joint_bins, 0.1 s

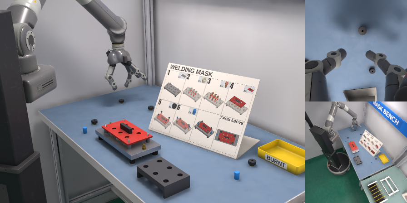R joints -10 51 -33 97 25 51 -18, 615 -143 115, 0 0 -100, 80 -60 0, 43, tips 0 -34 176, 30 124 157, 0 32 178, -30 125 157. Torso joints 893. Base. Camera -993 -842 685, 89 30 -36, 31 -95 -3

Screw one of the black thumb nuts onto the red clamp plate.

129 137 131 118 130 129 132 74 128 128 128 128 128 128 128 128 128 128 128 128 128 128 128 128
